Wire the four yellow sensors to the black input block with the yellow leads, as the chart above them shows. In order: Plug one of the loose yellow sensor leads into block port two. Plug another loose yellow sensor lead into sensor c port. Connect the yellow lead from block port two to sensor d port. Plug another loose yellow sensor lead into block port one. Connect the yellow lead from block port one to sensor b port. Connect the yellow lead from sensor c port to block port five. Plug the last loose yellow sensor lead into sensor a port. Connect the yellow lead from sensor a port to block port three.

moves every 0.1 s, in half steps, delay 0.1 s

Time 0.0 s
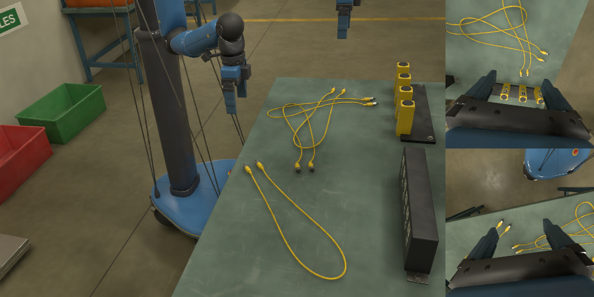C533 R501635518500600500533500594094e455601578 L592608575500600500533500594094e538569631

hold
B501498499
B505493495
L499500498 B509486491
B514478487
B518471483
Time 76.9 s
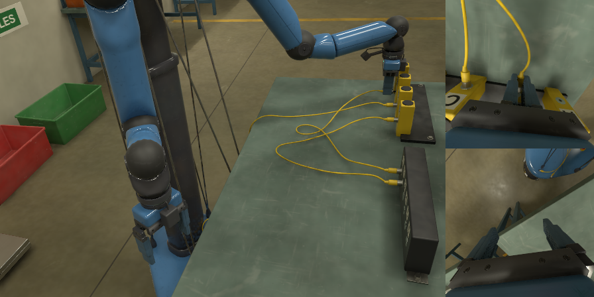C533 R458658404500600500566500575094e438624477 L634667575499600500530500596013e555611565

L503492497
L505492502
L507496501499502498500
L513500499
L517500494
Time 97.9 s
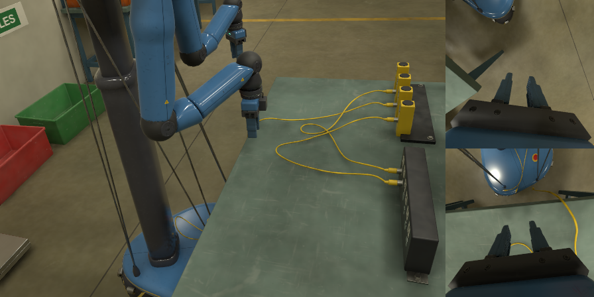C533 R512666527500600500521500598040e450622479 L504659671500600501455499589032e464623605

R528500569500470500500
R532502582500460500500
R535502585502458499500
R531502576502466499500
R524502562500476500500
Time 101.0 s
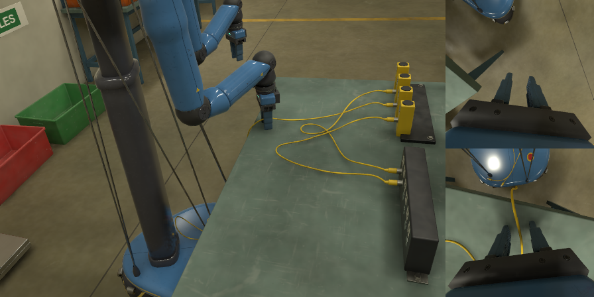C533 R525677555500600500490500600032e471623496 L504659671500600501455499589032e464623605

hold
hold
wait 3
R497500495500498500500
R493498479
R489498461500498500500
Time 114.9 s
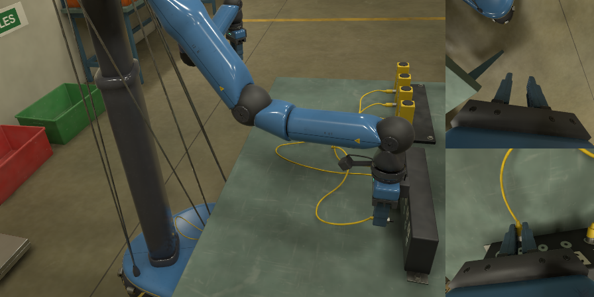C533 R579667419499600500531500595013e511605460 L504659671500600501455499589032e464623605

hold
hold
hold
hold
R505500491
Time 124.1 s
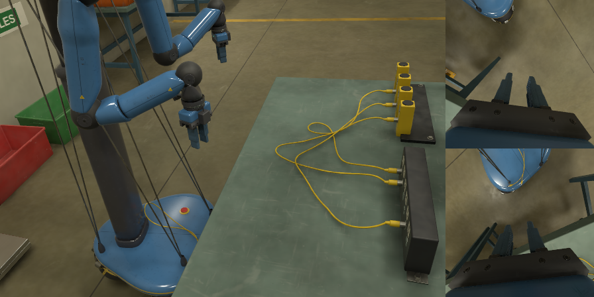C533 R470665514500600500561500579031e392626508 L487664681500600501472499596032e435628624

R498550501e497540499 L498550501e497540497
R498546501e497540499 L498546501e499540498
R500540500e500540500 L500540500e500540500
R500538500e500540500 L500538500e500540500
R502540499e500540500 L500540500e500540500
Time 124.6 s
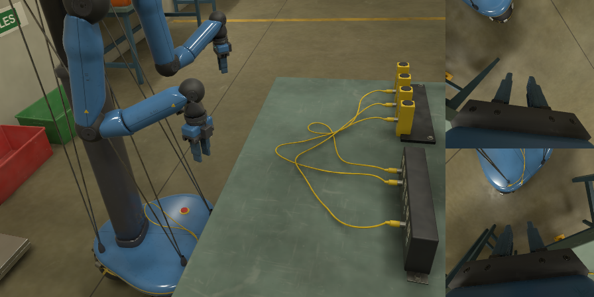C533 R470679514500600500561500579031e392640508 L487678681500600501472499596032e435642623

R500538500e500540500 L500538500e500540500
R500538500e500540500 L500538500e500540500
R500540500e500540500 L500540500e500540500
R500540500e500540500 L500540500e500540500
R500536500e500540500 L500536500e500540500
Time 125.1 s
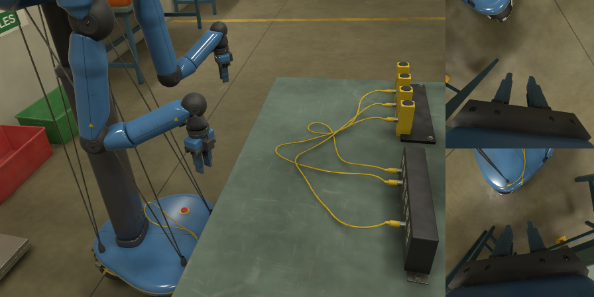C533 R470689514500600500561500579031e392649508 L487688681500600501472499596032e435651623

R500540500e500540500 L500538500e500540500
R500540500e500540500 L500540500e500540500
R500540500e500540500 L500542500e500540500
R500538500e500540500 L500540500e500540500
R500536500e500540500 L500536500e500540500
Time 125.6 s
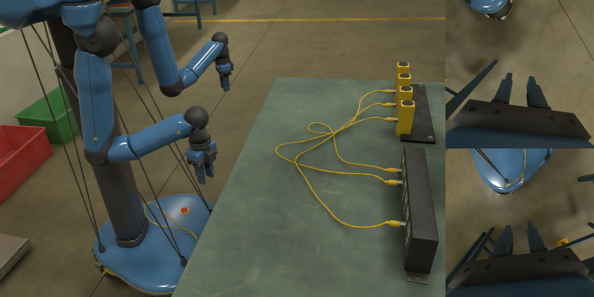C533 R470701514500600500561500579031e392660508 L487700681500600501472499596032e435662623

R500538500e500540500 L500538500e500540500
R500542500e500540500 L500540500e500540500
R500542500e500540500 L500540500e500540500
R500540500e500540500 L500540500e500540500
R499538498e500540500 L500538500e500540500
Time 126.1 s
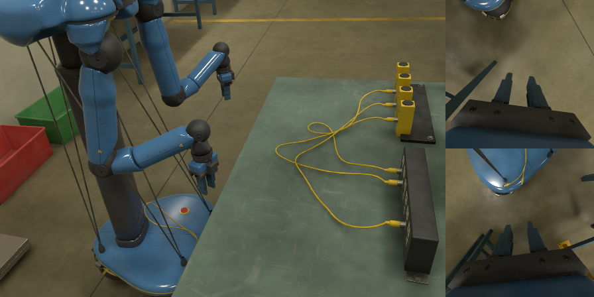C533 R470713514500600500561500579031e392673508 L487712681500600501472499596032e435676623

R499538498e500540500 L500538500e500540500
R498538501e500540500 L500538500e500540500
R500540500e500540500 L500540500e500540500
R500538500e500540500 L500538500e500540500
R500538500e500540500 L500538500e500540500
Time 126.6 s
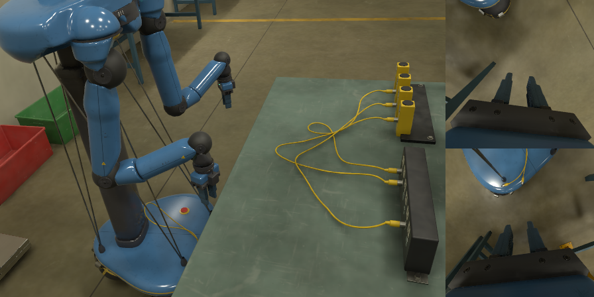C533 R470723514500600500561500579031e392682508 L487722681500600501472499596032e435685623

R500536500e502540499 L500536500e500540500
R500530500e503540501 L500530500e501540502
R500520500e503532501 L500520500e501532502
R500512500e502518499 L499512498e500518500
hold
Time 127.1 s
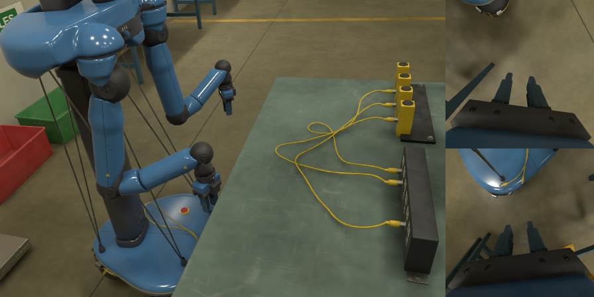C533 R470732514500600500561500579031e392693508 L487731681501600501472499596032e435695624

L500502500
hold
hold
R499504503
R495514509
R492528515500502500500
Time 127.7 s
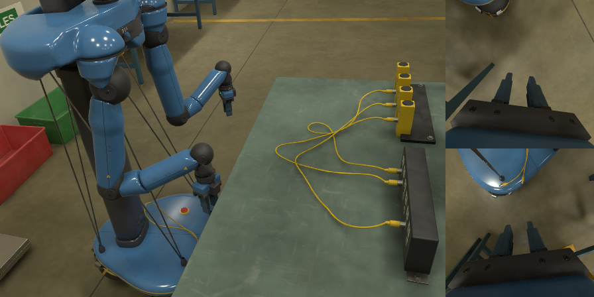C533 R470733514500600500561500579031e392694508 L487731681500600501472499596032e435696624

R483552525500508500500
R475572536500510500500
R471580542500512500500
R470584545502516499500
R472588544502516499500
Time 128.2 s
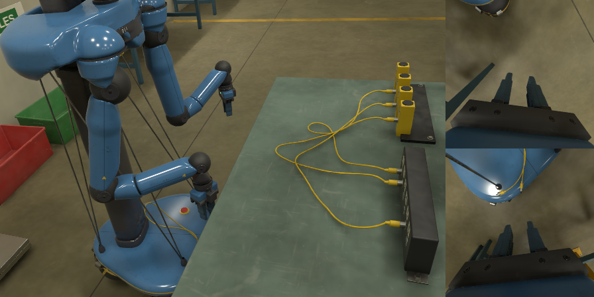C533 R464748522499600499567501575031e387692503 L487731681500600501472499596032e435696624

R472590544502516499500
R474592543502518499500
R475592540502518499500
R479594536502516499500
R482596528502512499500
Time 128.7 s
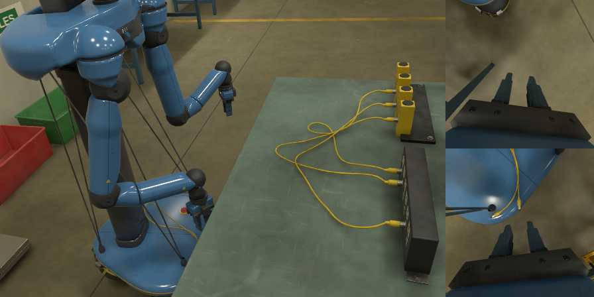C533 R457774534500600500578501563031e390692496 L487731681500600501472499596032e435696624

R490588516502510499500
R495574504
R498552501500504500500
R500532500
R500516500
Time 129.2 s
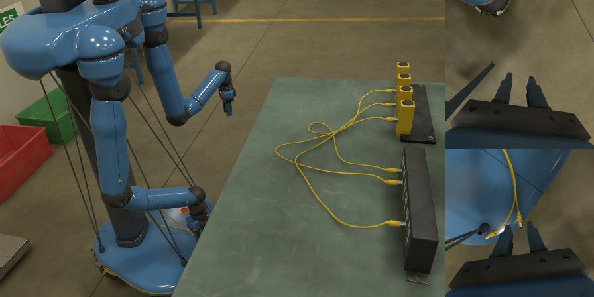C533 R454796537500600500583501556031e399694499 L487731681500600501472499596032e435696624

hold
hold
hold
R503512501
R503526503
R503538503502502499500
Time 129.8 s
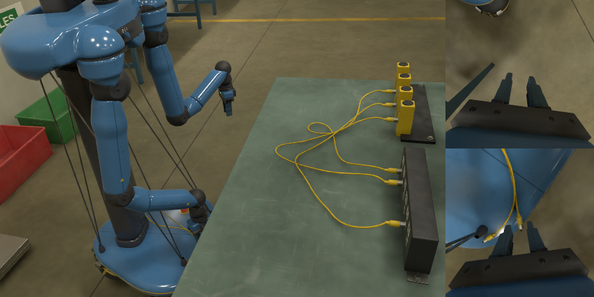C533 R454800538500600500583500556031e401695501 L487731681500600501472499596032e435696624

R503542501
R501534502
R500520500
R500510500
hold
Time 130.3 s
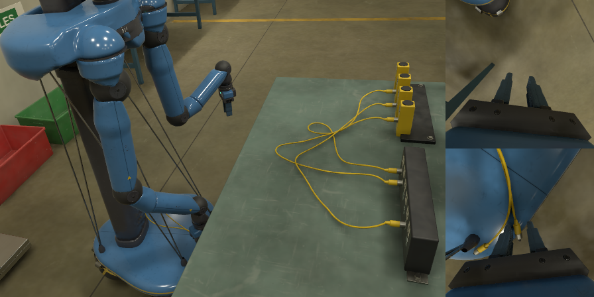C533 R455809538500600500583500555031e406696504 L487731681500600501472499596032e435696624

hold
hold
R499498498500500500497
hold
R500500500
hold
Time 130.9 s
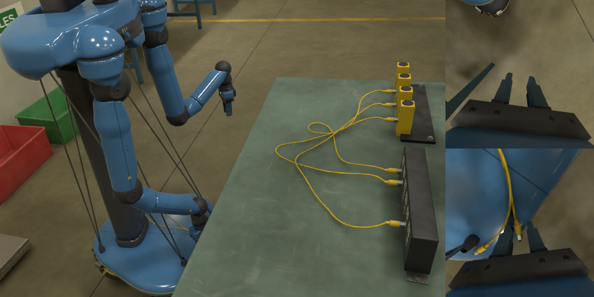C533 R455809538500600501583500555031e406696504 L487731681500600501472499596032e435696624

hold
R500500500500500500497
hold
R500500500500500500497
hold
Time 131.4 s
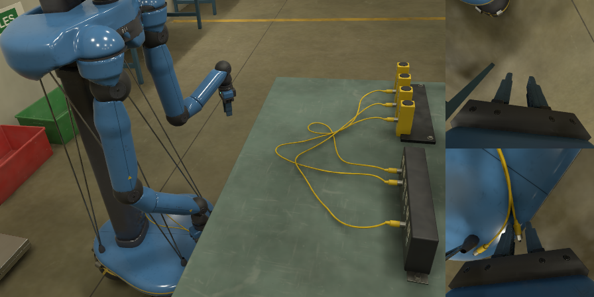C533 R455809538500600500583500555022e406696504 L487731681500600501472499596032e435696624

R500498500500500500497
hold
R500500500500500500497
hold
R500500500500500500497
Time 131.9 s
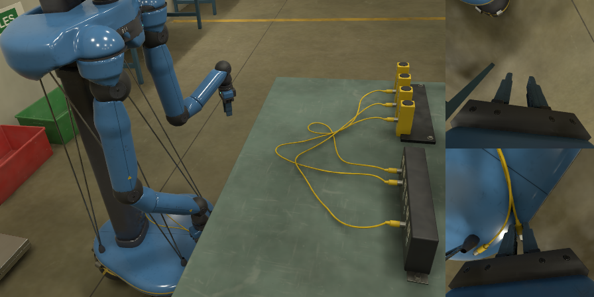C533 R455809538500600500583500555016e406696504 L487731681500600501472499596032e435696624

hold
R500500500500500500497
R500500500500500500493
R500500500500500500493
R500500500500500500493
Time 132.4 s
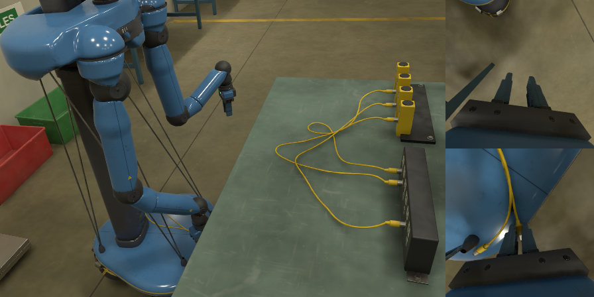C533 R455809538500600500583500555013e406696504 L487731681500600501472499596032e435696624

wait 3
R500498500
R500490500
R500480500
R500464500
R501448497
R504432498
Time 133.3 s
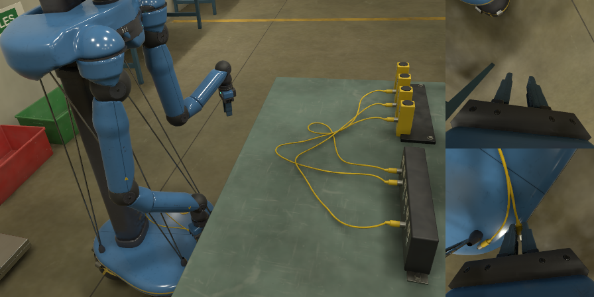C533 R455802538500600501583500555013e403695502 L487732681500600501472499596032e435696624

R504418498500498500500
R508410494500494500500
R512406488498490501500
R515406480498486501500
R518406472500486500500
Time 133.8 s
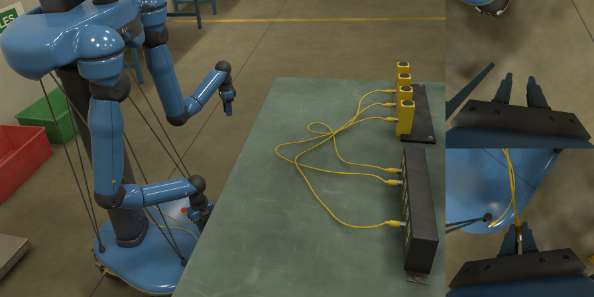C533 R457778536500600500580499560013e393693497 L487731681500600501472499596032e435696624

R522410466500484500500
R524414462498482501500
R526414461498484501500
R529412462498484501500
R531414462498484501500
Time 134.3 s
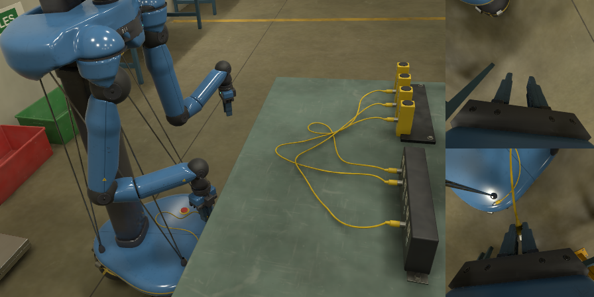C533 R464751525500600501569499573013e387692502 L487731681500600501472499596032e435696624

R530416460498486501500
R526426466498488501500
R522438472500492500500
R515456480500496500500
R508474488498498501500
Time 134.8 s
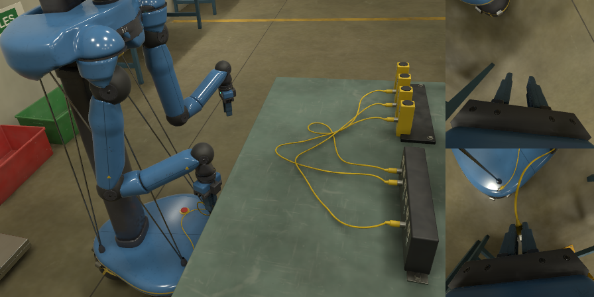C533 R470733517500600501562499579013e392694507 L487731681500600501472499596032e435696624

R505488496
R502496499
hold
hold
hold
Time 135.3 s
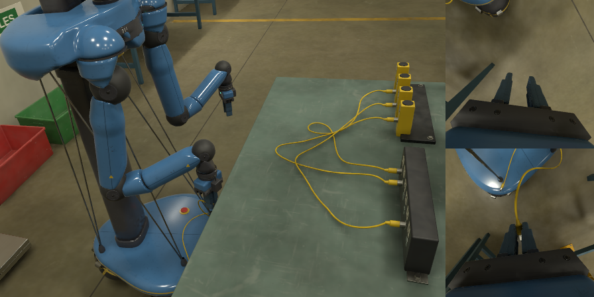C533 R471731516500600500561500579013e395694507 L487731681500600501472499596032e435696624

hold
hold
hold
R498498501 L500498500
R498492501e498492501 L500492500e500492500
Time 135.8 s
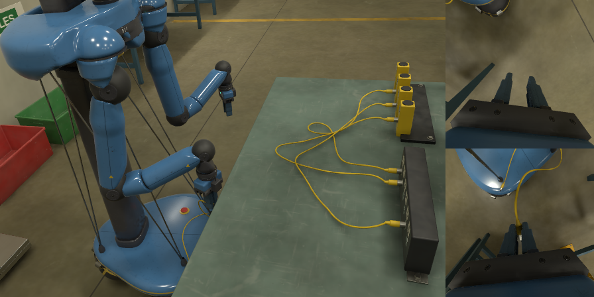C533 R471731516500600500561500579013e395694507 L487731681500600501472499596032e435696624

R500482500e498482501 L500482500e500482500
R500474500e500472500 L500472500e500472500
R500466500e500464500 L500466500e500464500
R500458500e500460500 L500458500e500460500
R500450500e503460501 L498452501e501460502
